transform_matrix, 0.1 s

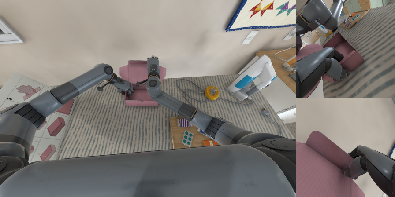R 666 -68 1069, 79 -10 -61, 60 -5 80, 2, tips 17 39 123, 24 57 124, 6 57 125, -13 57 122. L 525 109 938, 0 -1 -100, 17 99 -1, 5, tips 17 -39 122, 25 -60 124, 6 -60 123, -14 -59 121. Base. Head -5 59. Camera 115 -5 1552, 51 -4 -86, -8 -100 0
right matrix: 0.108 0.604 0.790 0.666 0.994 -0.053 -0.096 -0.068 -0.017 0.795 -0.606 1.069; gripper: 0.002; thumb: 0.017 0.039 0.123; index: 0.024 0.057 0.124; middle: 0.006 0.057 0.125; ring: -0.013 0.057 0.122
left matrix: -0.986 0.169 0.003 0.525 0.168 0.986 -0.010 0.109 -0.005 -0.010 -1.000 0.938; gripper: 0.005; thumb: 0.017 -0.039 0.122; index: 0.025 -0.060 0.124; middle: 0.006 -0.060 0.123; ring: -0.014 -0.059 0.121
base: 0.000 0.000 0.000
head: -0.079 1.032

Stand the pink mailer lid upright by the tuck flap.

right matrix: 0.110 0.503 0.857 0.674 0.994 -0.042 -0.103 -0.069 -0.016 0.863 -0.504 1.060; gripper: 0.003; thumb: 0.017 0.037 0.122; middle: 0.006 0.056 0.124; ring: -0.013 0.054 0.121
left matrix: -0.985 0.170 -0.001 0.525 0.170 0.985 -0.007 0.109 -0.001 -0.007 -1.000 0.933; gripper: 0.000; thumb: 0.017 -0.050 0.118; index: 0.025 -0.051 0.121; middle: 0.005 -0.058 0.123; ring: -0.014 -0.058 0.120
head: -0.077 1.031
